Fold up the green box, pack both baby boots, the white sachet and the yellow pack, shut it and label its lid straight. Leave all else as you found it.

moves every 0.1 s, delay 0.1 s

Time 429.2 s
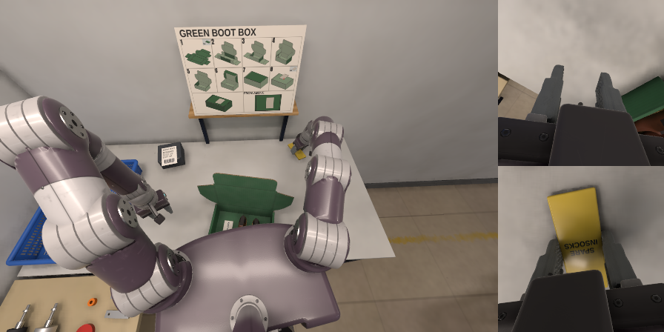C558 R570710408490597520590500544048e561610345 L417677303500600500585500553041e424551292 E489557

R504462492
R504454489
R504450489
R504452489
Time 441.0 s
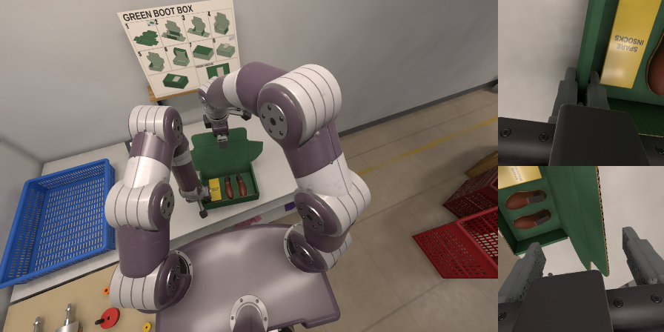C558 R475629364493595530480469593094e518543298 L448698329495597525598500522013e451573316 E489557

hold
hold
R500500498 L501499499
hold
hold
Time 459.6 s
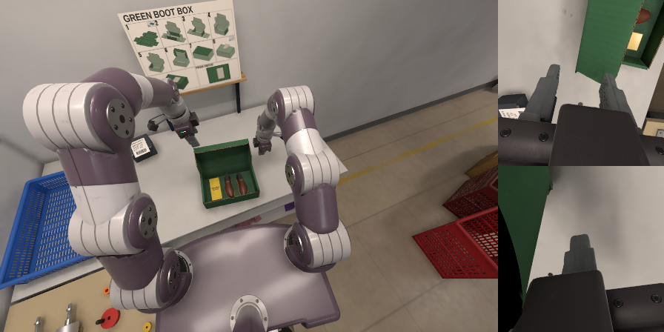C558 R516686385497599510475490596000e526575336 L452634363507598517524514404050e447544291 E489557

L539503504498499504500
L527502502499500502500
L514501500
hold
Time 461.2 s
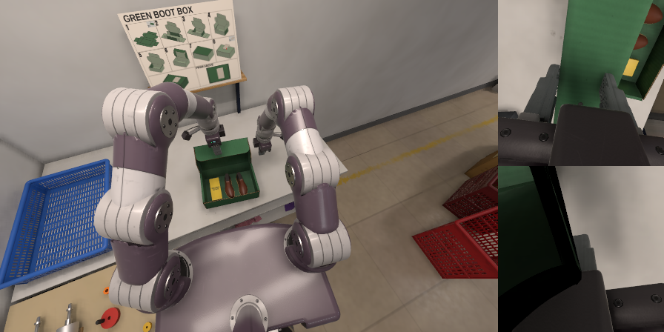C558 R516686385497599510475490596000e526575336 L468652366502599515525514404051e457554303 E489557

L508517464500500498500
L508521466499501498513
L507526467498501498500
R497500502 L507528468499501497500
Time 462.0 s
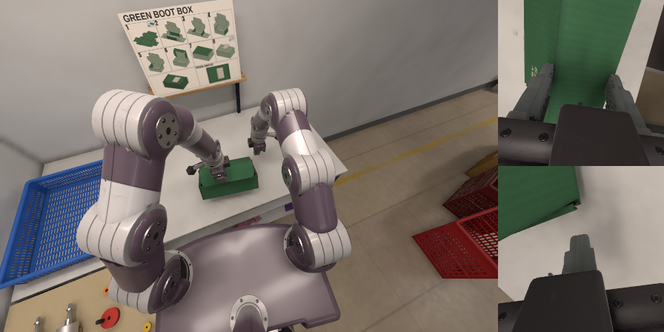C558 R508688385498600510475490596000e522577337 L474666342506597522525520405064e461550295 E489557

R444512482498500499500 L502514491
R447511479
R456513478498500500500
R466515480497500500500
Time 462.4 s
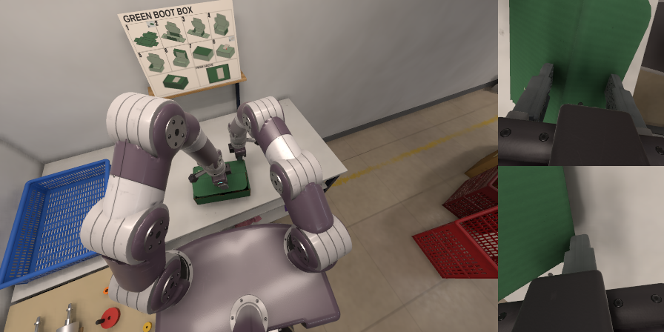C558 R486691379499600508475492597000e509581334 L474671339506598521525519405064e462552297 E489557

R481514487
hold
hold
R499514495
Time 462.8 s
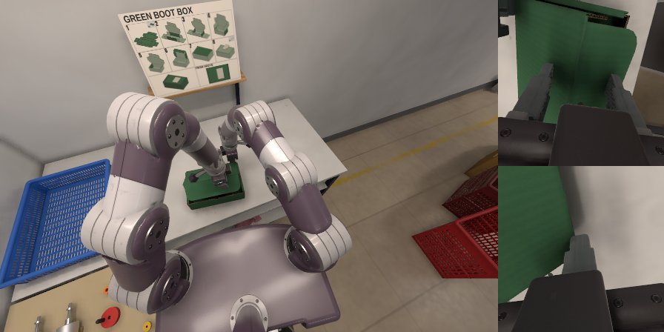C558 R479691376499600506475494597000e503583332 L474671339506598521525519405064e462553298 E489557

R499512496
R499504498
R500496501
R499496505
R498500507
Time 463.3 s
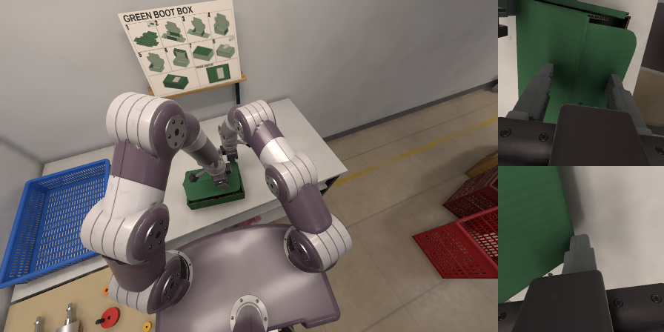C558 R480690376499600505475495597000e504582331 L475671339506598521525519405064e462552297 E489557

R499509503
R501514498
R501511497
hold
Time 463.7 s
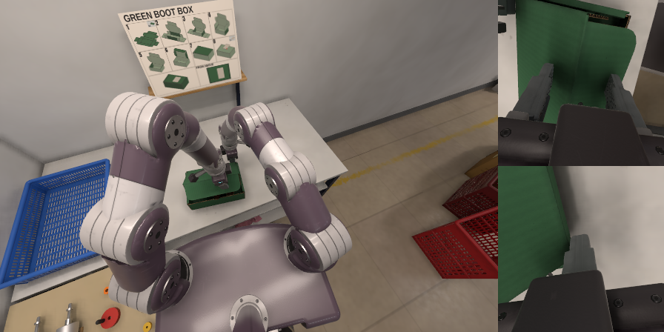C558 R479694377499600505475495597000e504585332 L475671339506598521525519405064e463552297 E489557

hold
hold
R500500497 L498509506500500500512
R499500495 L497518512
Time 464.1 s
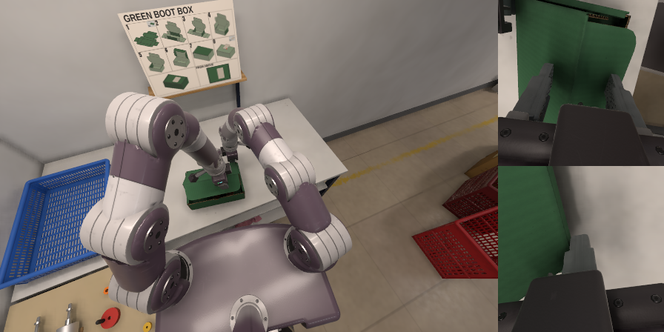C558 R479695377499600505475495597000e504586333 L475671339506598521524519405064e463552297 E489557

L497520511501501500500
L498517507503501500500
L499514502
L500512500
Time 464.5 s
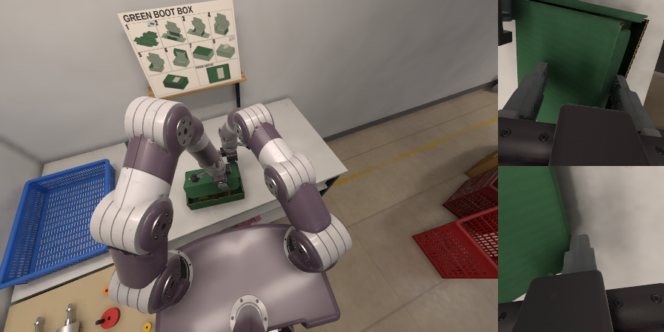C558 R479695376499600505475494597000e503586332 L473680343506597522524520405076e463559303 E489557

L501512499502500499500
Re500500500 L501512497503500499500e497516490
L501510494501500499500e497514489
L502509491498500500515e500510498
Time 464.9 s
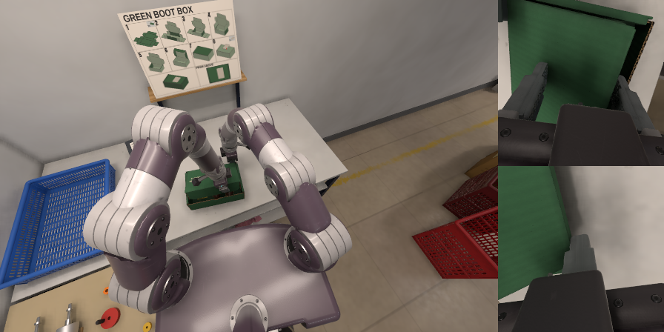C558 R479695376498600506475494597000e503586332 L474684343506597525524523406077e463563303 E489557

L502507492494500501500
L503506493491499502500
L502506493490499502500
L502507493490500503500
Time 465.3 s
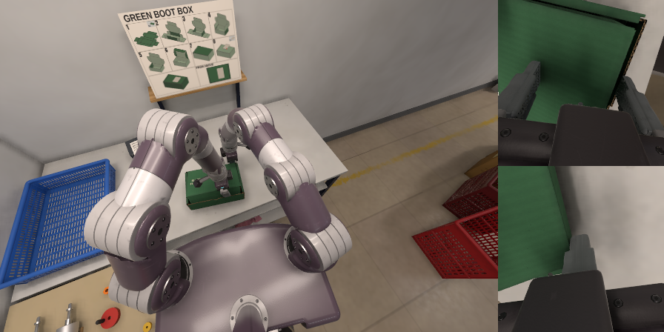C558 R479695376499600505475495597000e503586332 L474687340505599517525515404092e464566304 E489557

L501507494489500503500
L501506496490500503500
L501506497492500502500
L500506498
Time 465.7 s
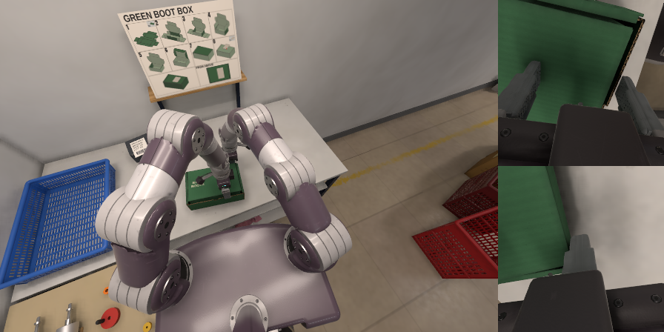C558 R479695376499600505475494597000e503586332 L475690339500600503524503403092e466569307 E489557

L500504498498500500500
L500502499
hold
hold
R501486502 L499486498
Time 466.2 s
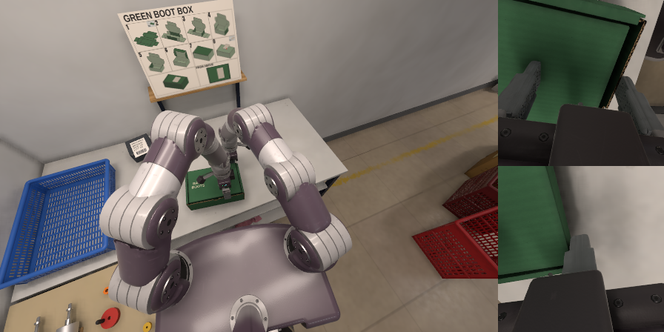C558 R479695376499600505475495597000e503586332 L475691339500600500524500403092e466571309 E489557

R504471505500500500540 L496472497500498500464
R513459506501500500540 L480467492500492500500
R524455505502500501540 L461471486500486500500
R536459503504500501517 L448479481500482500500
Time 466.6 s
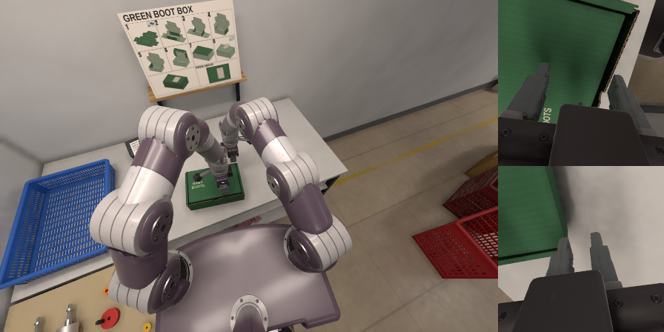C558 R481685378498600506475494597039e506578330 L471682337500600500529500404057e463563304 E489557

R543468501505500501500 L443485480499481500500
R539477500504500500500 L441488480499480501500
R528484499503500500500 L441489479499480501500
R514491499 L441489479499479501500
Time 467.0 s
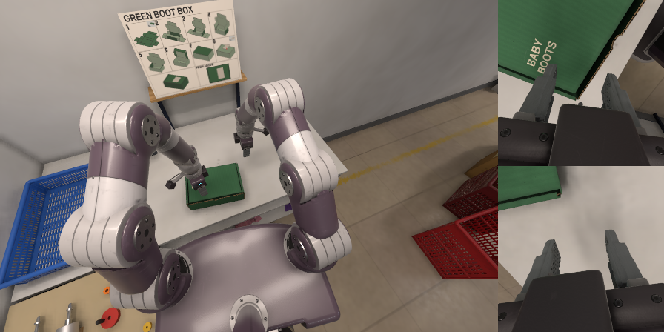C558 R497671379496599512476487596056e517564327 L448675330501600500553500415056e448556298 E489557

R505496499 L441489479499479501500
L442489479500480501500
L444490480500481502500
L455491484499485502500
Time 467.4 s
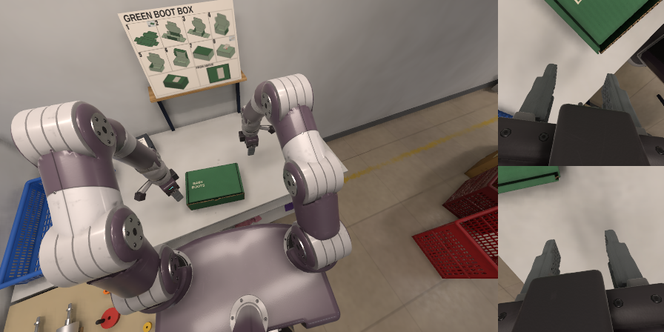C558 R501668379496599514475486596056e520562325 L423671321502600501576499435056e434552290 E489557

L469494488499489501500
R501500499 L483496493
L494498497
hold
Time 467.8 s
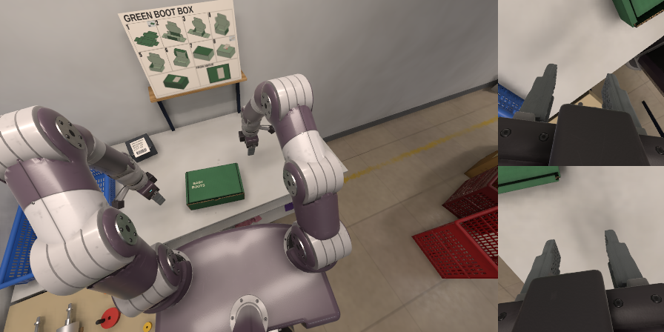C558 R501669379497599513475486596056e520562326 L409669316501600500586499448056e427551286 E489557

hold
hold
hold
L499500502501500501500
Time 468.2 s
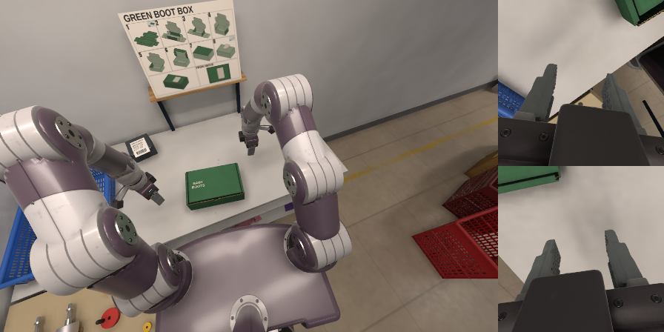C558 R501669379497599513475486596056e520562325 L409668316501600500586499448056e427551286 E489557

L491504512504501503500
L477510530510504507500
L461516551517508512500
L447520568522511517500
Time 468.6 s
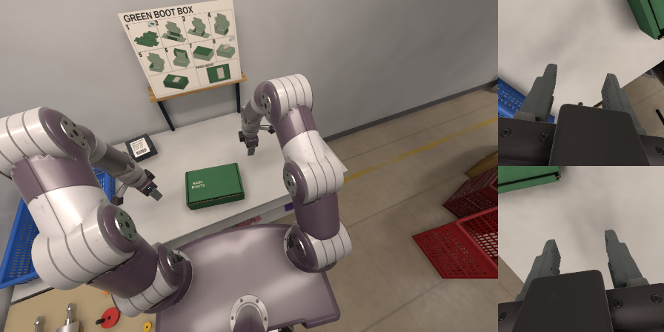C558 R501669379497599514475486596056e520562326 L402671325494599510583510445056e425553288 E489557

L438519576526513522500e475538528
L435514576528513526500e474542526
L436508570528513529500e474547524
L444503556525511529500
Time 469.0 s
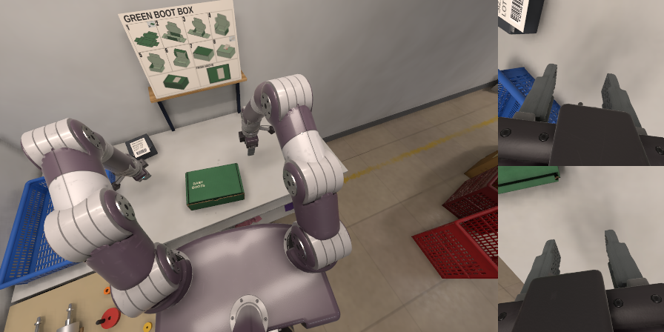C558 R501669379497599513475486596056e520562325 L376680356470584546562554443056e415568299 E489557

L456498542522509527500
L469496528517506522500
L481495516512503515500
L492496507506501508500
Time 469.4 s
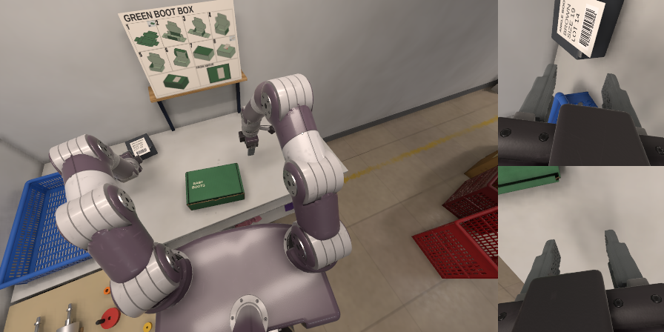C558 R501669379497599514475486596056e520562325 L359680373453555569533584456056e407586304 E489557

hold
L501499499501500501500
hold
L500499499500500500488
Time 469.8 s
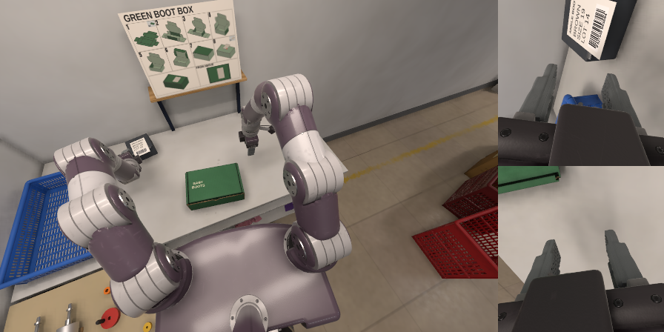C558 R501669379497599513475486596056e520562325 L358679374451550571529586459056e406589305 E489557

L504501503
L511505509
L516509516501500501500
L517512522
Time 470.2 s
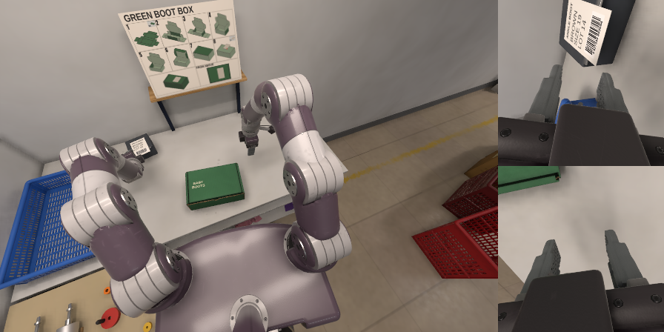C558 R501669379497599514475486596056e520562325 L361681377451550571529586459044e408590306 E489557

L510515523
L498514521
L492511517
L492507512
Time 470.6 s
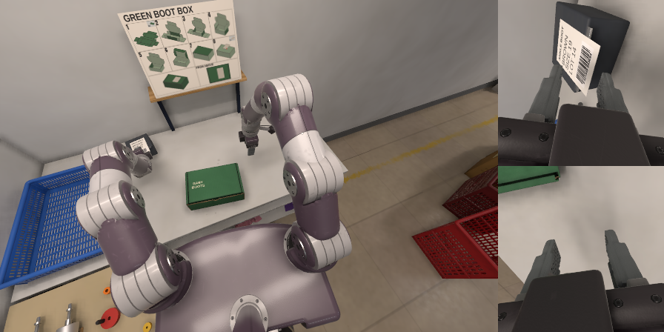C558 R501669379497599513475486596056e520562325 L362688386451550571528587459044e410599311 E489557

L495503507
hold
hold
hold
L501499499500500500460
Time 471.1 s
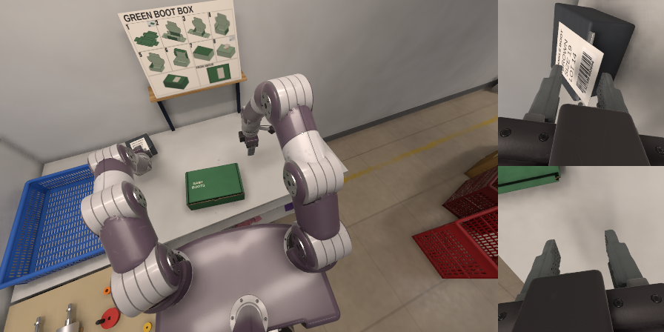C558 R501669379497599513475486596056e520562325 L360689389451550572528587459044e410604312 E489557

L501499499500500500460
L501499499500500500464
hold
hold
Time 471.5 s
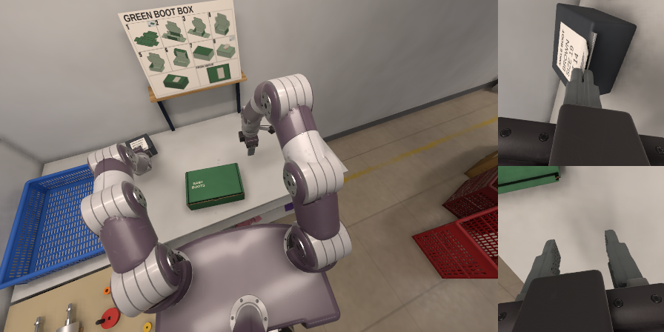C558 R501669379497599513475486596056e520562325 L360689389451549572528587460000e410603313 E489557

hold
L502492497
L502480496
L504462494
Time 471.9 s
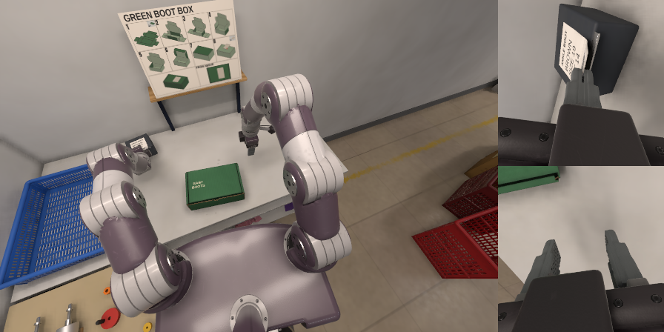C558 R501669379497599513475486596056e520562325 L361687389451549572528587459000e410602312 E489557

L508449493500501500500
L521450491500502500500
L535461489500503500500
L549478489500504500500
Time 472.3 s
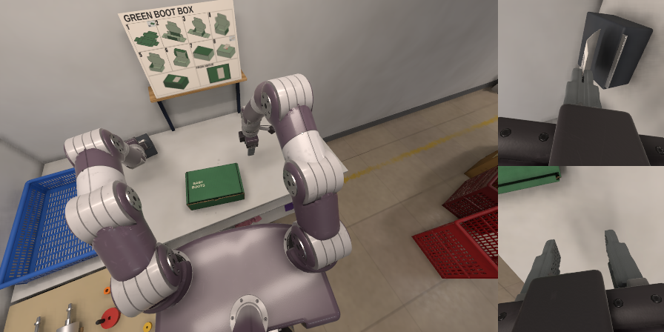C558 R501669379497599513475486596056e520562325 L366668386452549573527587459000e413585309 E489557

L560493488500505500500
L565500487500506500500
L565501487500506500500
L564501487500506500500
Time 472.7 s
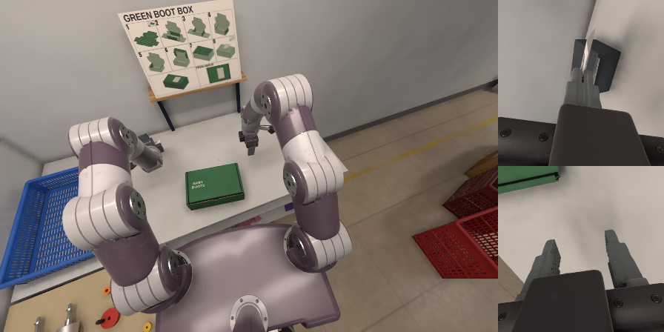C558 R501669379497599513475486596056e520562325 L391665381457549576524587457000e425575307 E489557

L565501487500506500500
L565501487500506500500
L565502487500507500500
L565502487500507500500
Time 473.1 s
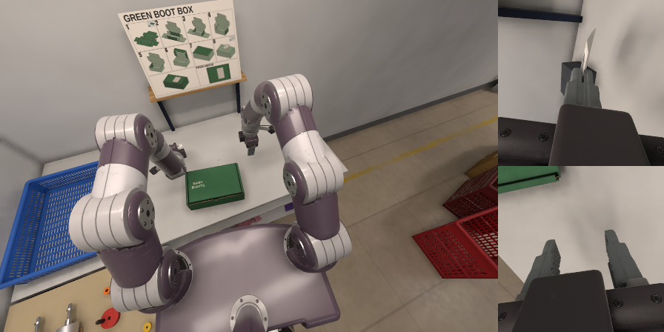C558 R501669379497599513475486596056e520562325 L418666375464550579520587455000e439572308 E489557

L564501487500506500500
L564502487500506500500
L561501488500506500500
L550501490500505499500
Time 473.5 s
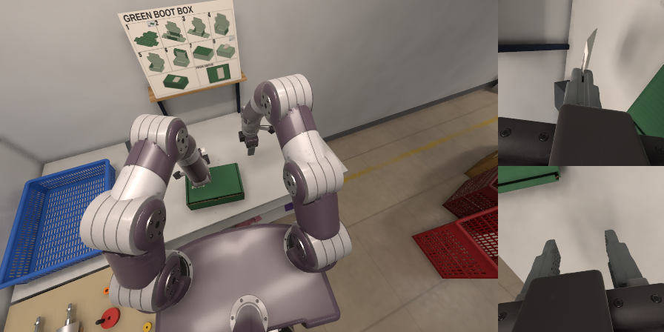C558 R501669379497599513475486596056e520562325 L444667370470550582516587453000e457571307 E489557

L535500492500504499500
L519500495
hold
hold
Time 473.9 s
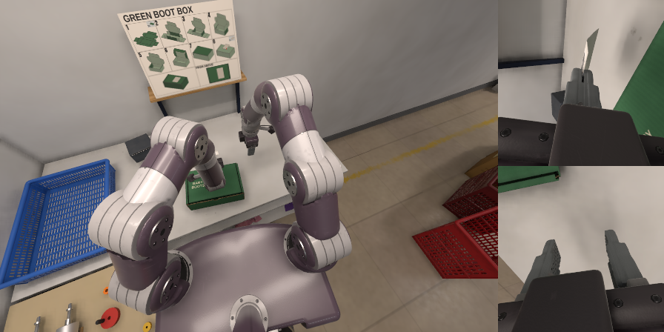C558 R501669379497599513475486596056e519562325 L457667368474550583515587452000e467571305 E489557

hold
B496501498
B484503494
B468506489
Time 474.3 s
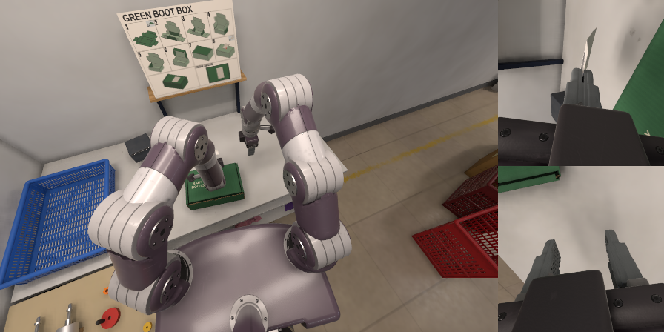C559 R501669378497599513475486596056e519562325 L457668367474550583515586452000e467571304 E489557

B455508485
B451509483
L500498497501500500500 B454509484
B466507488
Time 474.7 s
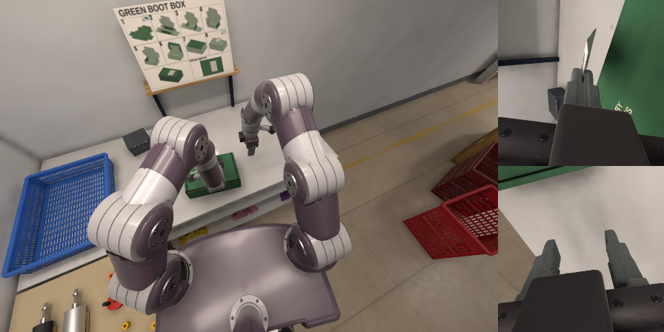C558 R501668379496599514475486596056e519561329 L457667368474549583515587453000e466571308 E489557

B483503494
hold
hold
hold
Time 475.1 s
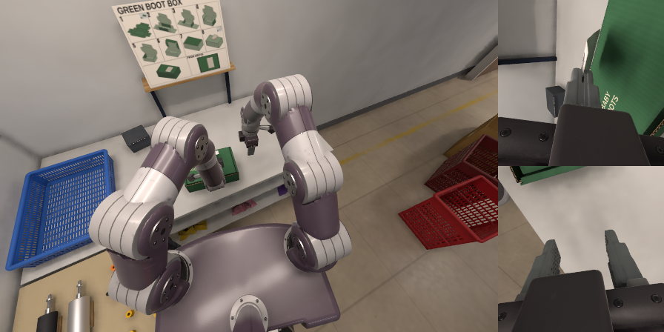C558 R501669380497599514475486596056e519562326 L457667369474550583515587453000e467571305 E489557

hold
hold
hold
hold
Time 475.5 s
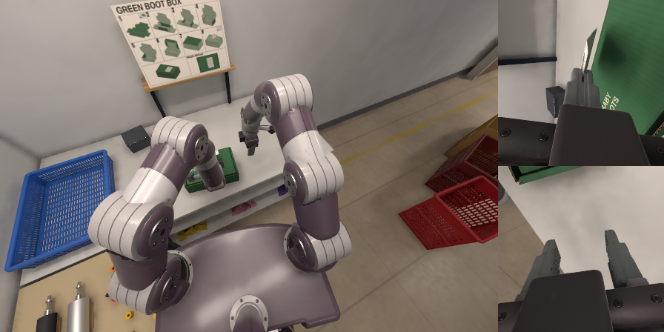C558 R501668379497599514475486596056e519562326 L457667368474549583515587453000e467571305 E489557

hold
hold
hold
L501506496
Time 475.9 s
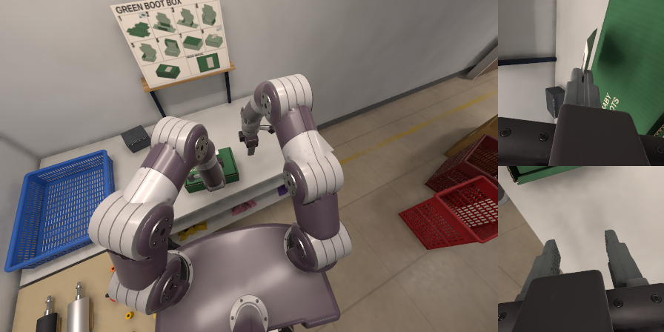C558 R501669379497599513475486596056e519562325 L457667368474550583515587453000e467571305 E489557

L502513495
L502515496
R498500500500500500460 L501514498
R487501500499499502460 L500513497
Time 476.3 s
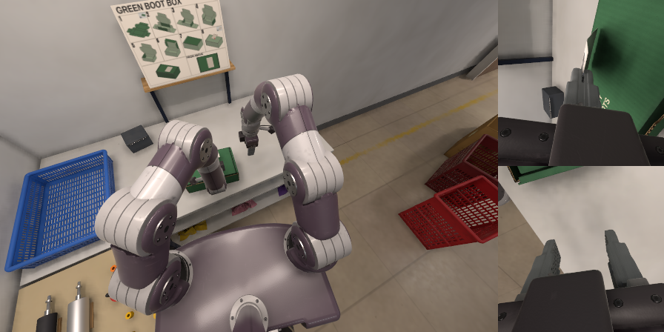C558 R501669379497599513475486596056e519562325 L457673367474550583515587453000e468575306 E489557

R474503501498499505460 L501511495
R458506502497498508482 L501512493
R446508504497497510500 L501514493
R440509505497497511500 L501515492
